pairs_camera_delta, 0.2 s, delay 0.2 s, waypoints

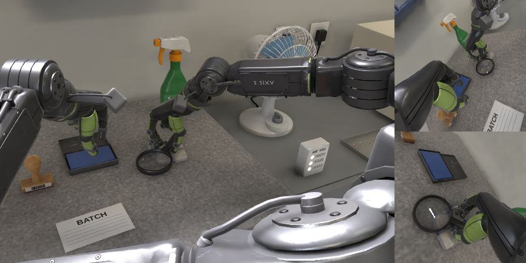R -75 31 916, -5 86 51, -87 -28 39, 29, tips 15 25 124, 24 68 125, 6 68 125, -10 40 66, -21 39 60. L -182 19 697, -1 75 67, -16 66 -74, 13, tips 15 -27 124, 15 -66 125, 6 -44 74, -10 -40 66, -22 -39 59. Camera 531, 4 -85 -52

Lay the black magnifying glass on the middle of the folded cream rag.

R: position x=+0 y=+2 z=+1 grip=+1 thumb thumb_x=+0 thumb_y=+0 thumb_z=+0 index index_x=+0 index_y=-1 index_z=+0 middle middle_x=+0 middle_y=+1 middle_z=+0 ring ring_x=+0 ring_y=+0 ring_z=+0 little little_x=+0 little_y=+0 little_z=-1 | L: position x=+0 y=+0 z=+0 grip=+1 thumb thumb_x=+0 thumb_y=+0 thumb_z=+0 index index_x=-1 index_y=+0 index_z=+0 middle middle_x=+0 middle_y=+0 middle_z=+1 ring ring_x=+0 ring_y=+0 ring_z=+0 little little_x=+0 little_y=-1 little_z=+0
